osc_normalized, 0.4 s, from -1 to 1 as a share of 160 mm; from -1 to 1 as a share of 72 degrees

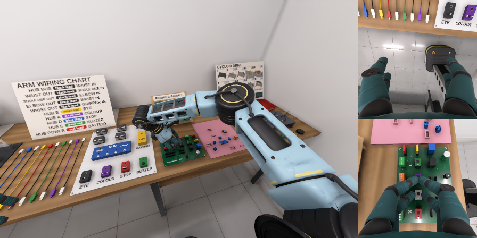R 491 -150 847, -5 -55 -83, -100 8 0, 0, tips 19 -5 131, 19 9 131, -19 16 132, -19 -12 131. L 333 360 991, 0 0 -100, 0 -100 0, 112, tips 19 66 131, 19 -66 131, -19 -66 131, -19 66 131. Base. Camera 133 -29 1303, 72 -27 -63, -35 -94 0

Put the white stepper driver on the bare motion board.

[0.002, 0.006, -0.022, -0.104, 0.009, 0.000, 1.00, 0.000, 0.000, 0.000, 0.000, 0.000, 0.000, 0.000, 0.000, 0.000, 0.000, 0.000, 0.000, 0.000, 0.000, 0.000, 0.000, 0.000, 0.000, -1.00, 0.000, 0.000, 0.000, 0.000, 0.000, 0.000, 0.000, 0.000, 0.000, 0.000, 0.000, 0.000, 0.000, 0.000, 0.000]
